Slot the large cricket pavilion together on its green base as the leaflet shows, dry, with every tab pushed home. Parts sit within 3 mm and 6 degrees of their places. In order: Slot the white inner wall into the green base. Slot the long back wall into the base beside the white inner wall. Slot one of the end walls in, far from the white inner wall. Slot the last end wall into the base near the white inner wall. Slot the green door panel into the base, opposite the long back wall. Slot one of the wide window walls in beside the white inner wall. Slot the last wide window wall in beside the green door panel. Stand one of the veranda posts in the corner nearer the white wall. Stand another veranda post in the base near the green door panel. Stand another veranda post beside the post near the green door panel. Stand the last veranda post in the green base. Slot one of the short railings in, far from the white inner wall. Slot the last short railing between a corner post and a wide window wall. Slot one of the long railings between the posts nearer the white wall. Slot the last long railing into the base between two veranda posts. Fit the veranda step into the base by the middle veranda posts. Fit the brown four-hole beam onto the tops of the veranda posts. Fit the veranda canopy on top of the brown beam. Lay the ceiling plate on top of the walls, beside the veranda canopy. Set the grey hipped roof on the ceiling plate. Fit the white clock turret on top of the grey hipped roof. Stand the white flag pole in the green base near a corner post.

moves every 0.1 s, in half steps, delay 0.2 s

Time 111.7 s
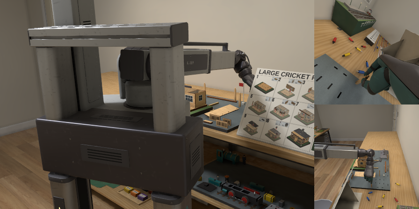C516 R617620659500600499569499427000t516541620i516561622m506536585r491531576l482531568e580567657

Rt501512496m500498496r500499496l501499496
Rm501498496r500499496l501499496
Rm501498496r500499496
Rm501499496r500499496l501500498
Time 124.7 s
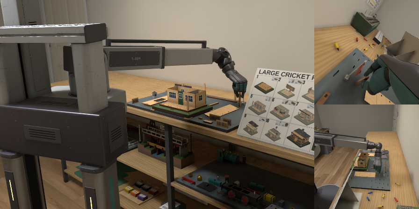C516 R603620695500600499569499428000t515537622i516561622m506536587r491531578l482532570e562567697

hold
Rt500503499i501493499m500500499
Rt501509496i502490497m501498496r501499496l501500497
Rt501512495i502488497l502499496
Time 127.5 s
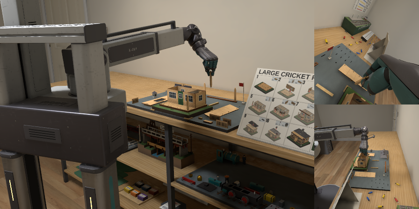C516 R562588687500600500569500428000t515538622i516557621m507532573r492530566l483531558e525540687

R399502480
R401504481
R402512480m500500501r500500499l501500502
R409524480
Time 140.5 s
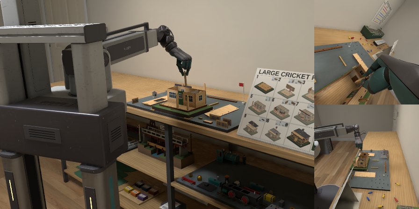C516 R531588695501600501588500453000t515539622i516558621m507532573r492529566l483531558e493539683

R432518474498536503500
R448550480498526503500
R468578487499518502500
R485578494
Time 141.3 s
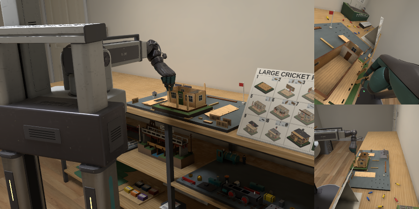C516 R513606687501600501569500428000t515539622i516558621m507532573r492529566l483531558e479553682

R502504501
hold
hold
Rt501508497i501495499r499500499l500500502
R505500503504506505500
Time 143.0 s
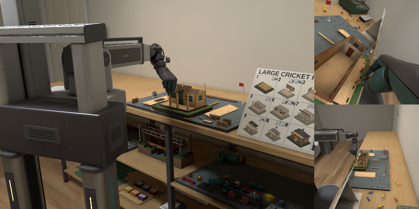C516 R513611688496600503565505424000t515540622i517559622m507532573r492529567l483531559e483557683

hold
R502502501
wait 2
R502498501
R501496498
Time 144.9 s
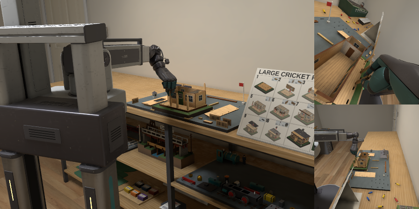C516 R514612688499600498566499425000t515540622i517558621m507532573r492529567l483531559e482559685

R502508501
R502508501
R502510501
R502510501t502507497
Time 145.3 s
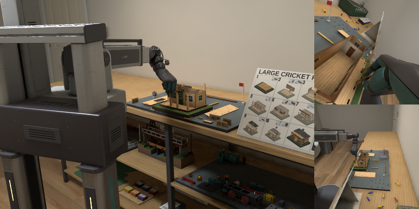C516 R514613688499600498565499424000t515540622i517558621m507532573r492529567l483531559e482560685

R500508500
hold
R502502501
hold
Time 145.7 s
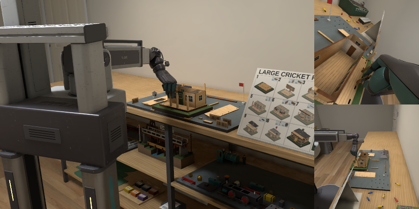C516 R513615688499600498565499424000t516540622i517558621m507532573r492529567l483531559e482562685

hold
Rt500504499i500497499r500500499
Rt501500500i500501500r500500499l500500499
Rt500499500r500500499l500500499
Rr499500500l500500501
R502494501t500499500i500501500r500500501l500500501
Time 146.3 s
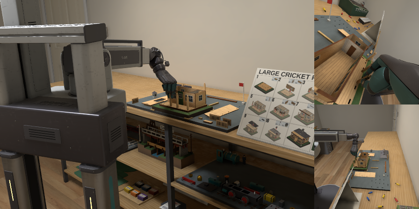C516 R513615688499600498565500424000t516539622i516559621m507532573r492529567l483531559e482562685

R502480501t500499500r500500501
R502458501t500497500i499503501r500500499
R502430501t500496500m500500501r500500501l501500501
R511422512500492500500t499494500i499503501m500501503r500500503l501500505
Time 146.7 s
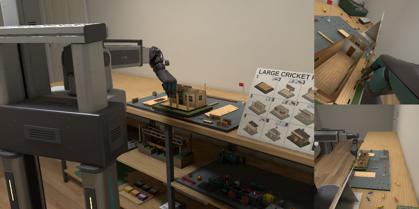C516 R513613688499600498565500424000t516538622i517560622m507532574r492529567l482531559e482560685

R525432534500480500500m500500507r500502505l500500504
R535458551500470500500m500503509r500502505l500500506
R540486558500464500500r500502504l500501507
R542506562500462500500t500499500m500503506
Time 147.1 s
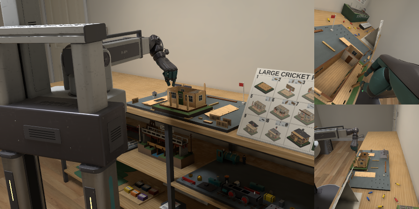C516 R516598691499600498571500429001t515532622i516564622m507533577r492530571l483531562e483547687

R542514562501464498500r500500502l500502505
R543514560503464500500r500500502l500501502
R543514560503462500500l500501502
R543516560501462498500r500500501
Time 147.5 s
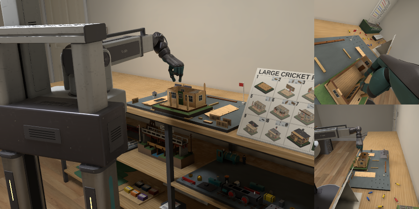C516 R524597704499600498587500451004t515531622i515564623m507536585r492532576l482531568e487547694

R541516560501462498500
R541514560503462500500
R543514560503462500500
R543516560503462500500
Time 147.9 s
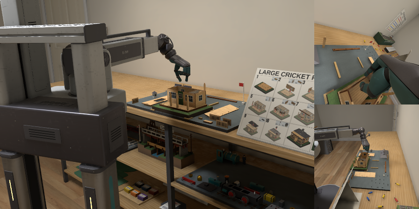C516 R533600717499600497597500477004t515531622i515564623m507536586r492532578l482532570e494549699

R542516559503464500500
R541514560503464500500
R542514562503462500500
R543516560503462500500
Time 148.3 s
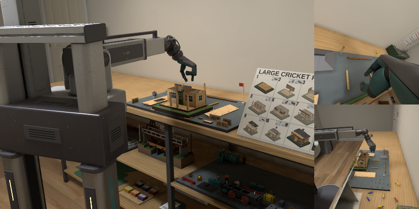C516 R542603730500600498600501505004t515531622i515564623m507536586r492532578l482532570e502552705

R543516560503462500500
R542514559503462500500
R542514559503464500500
R542514559503464500500
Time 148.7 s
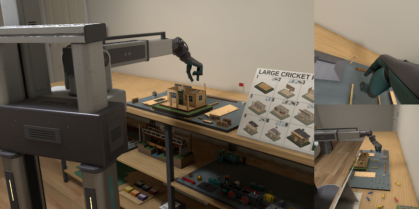C516 R551606744500600498594501533004t515531622i515564623m507536586r492532578l482532570e513554711

R542514559503464500500
R538514551503468500500
R532514542503474500500
R521516529503482500500
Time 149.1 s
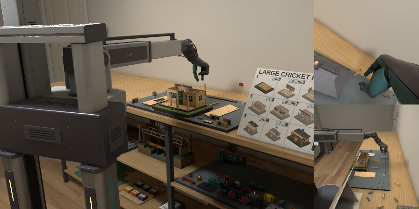C516 R560609757500600498582501557005t515531622i515564623m507536586r492532578l482532570e525557718

R511518515502490501500
R505516503
hold
hold
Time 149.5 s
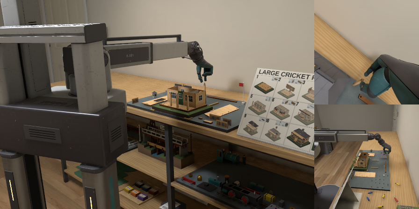C516 R565613763500600499573500569005t515531622i515564623m507536586r492532578l482532570e532560722

hold
R502508501
R504516501501500498500t500501500i500498500
R504522501
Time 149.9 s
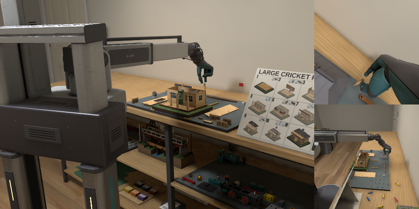C516 R565614763500600500573500569005t515531622i515564623m507536586r492532578l482532570e532561721

R503524500t501506499i501494499m500500499r500499499l501500499
R501522498t500501500i500499500m500500501r499500500l500500501
R501516498i500499500
Rt499500500i500501500
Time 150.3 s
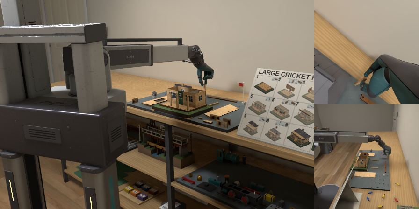C516 R566618763501600500573499569001t515533622i516561622m507536586r492531578l482532570e532565721

hold
R500500500i500498500
Rt500504500i500497499
Rt500503499m500500499l501500500
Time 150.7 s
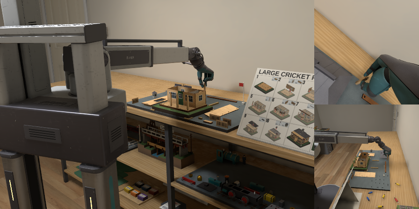C516 R566620763501600500573499569000t515534621i516561622m507536587r491532578l481532571e532567721

Rt501507498i501493498m500499497r501499497l501500497
Rt500501500i500501500m499500500r501500500l501500500
Ri499509501
Rt501504499i500504501m500500499r500500499l501500500
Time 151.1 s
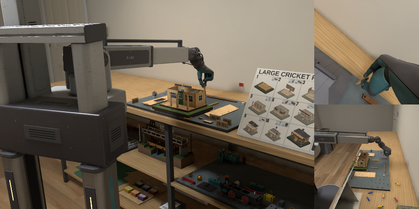C516 R566620763501600500573499569000t515537621i517557621m507536585r491531577l482532569e532567721

Rt501509497i500496500m501498496r500499496l501499496
Rt501509497i501493499l502499496
Rt501507497i501493498m500498496r500499496l502499496
Rt500510497i501491498m500498496r500499496l502500496
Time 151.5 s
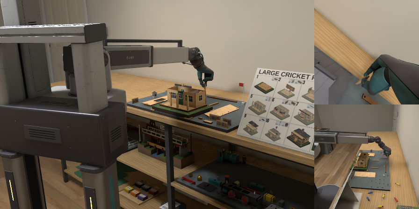C516 R566620763501600500573499569000t516541620i516561622m507535584r492531575l482531567e532567721

Rm500498496r500499496l501499496
Rm500499496r500499496l501499496
Rt501512496i502490497m500499496r500499496l500500497
Rt501513496m500499496r500499496
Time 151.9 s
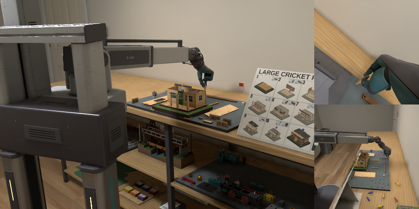C516 R566620763501600500573499569000t516541621i516559622m506534582r492530571l484530562e532567721

Rm500499496r500499496l500501498
Rt501511496m501499496r500499496l500501498
hold
R502492501t501509497i501491498m500499496r499500497
R502482501t500508497i500492498m500499496
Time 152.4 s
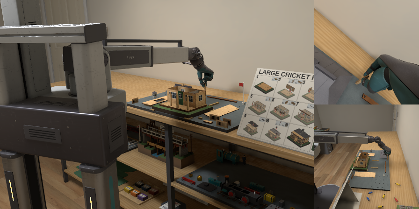C516 R566620763501600500573499569000t516542621i517561622m506534578r492528566l483531558e532567721

R500470500t500507497i501492498m500499496
R500456500t500506498m500499496r500501498
R498432499i501493499r500501499l501500501
R496412495500502500500
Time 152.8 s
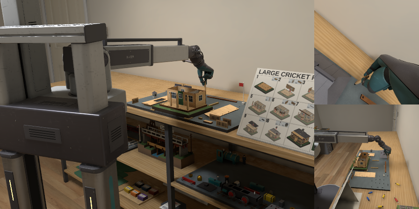C516 R566616763501600500573499569000t516542621i516561622m507533575r492528565l483531557e532564721

R481414482500514500500m501500500l501500502
R465428466500524500500i501494499m500500501
R455454456499530502500r500501500
R450478453499536502500l501500502
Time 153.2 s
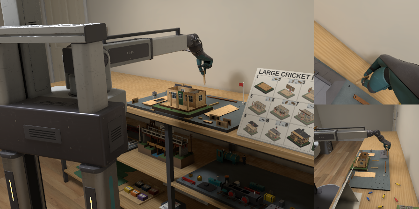C516 R564599761501600500576499565000t515542622i516561622m507533572r492529565l483531557e530549720

R447490450499538502500m500500501
R447496450499536502500
R449496452499536502500
R448496449499536502500
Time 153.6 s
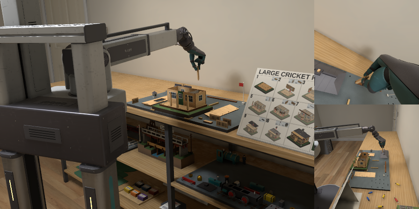C516 R553592751500600501590500544000t515542622i516561622m507533573r492530566l483531559e516543714

R447496450499536502500
R449496452497538500500
R449496452497538500500
R450498450499536502500
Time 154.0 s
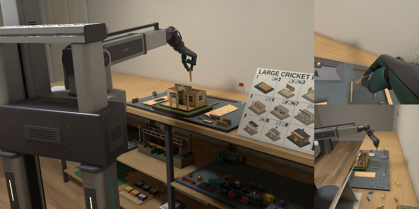C516 R541591740500600501598500518000t515542622i516561622m507533573r492530566l483531559e502542709

R450496450499536502500
R450496450499536502500
R447496450499536502500
R447496450498536503500
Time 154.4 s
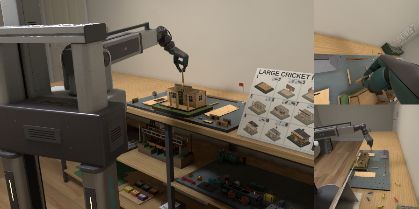C516 R530590728500600501599500490000t515542622i516561622m507533573r492530566l483531559e491541704

R449496452498536503500
R448498449499538502500t501508497i500495499m500500501r499500499l500500502
R448498449499538502500
R449498452498538503500
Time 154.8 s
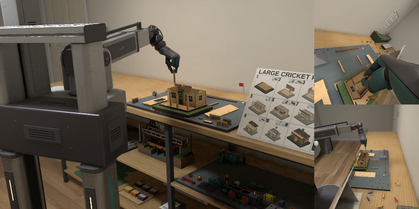C516 R518588718500600502593501463000t515542622i516561622m507533573r492530566l483531559e481539700

R449504452498536503500
R450518453499534502500
R463550462499528502500
R477578477498520503500
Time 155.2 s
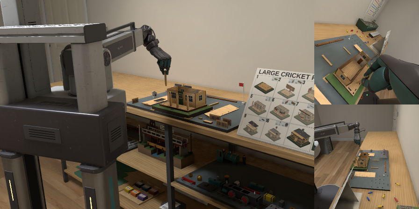C516 R506588706500600502579502439000t515542622i516561622m507533573r492529566l483531559e473539696

R490578490
R497564498499502502500
R500544500
R502526501
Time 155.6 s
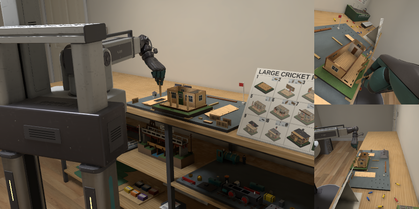C516 R500602700500600502569502428000t515542622i516561622m507533573r492529567l483531559e470550693

R503512500
hold
R502500501
hold
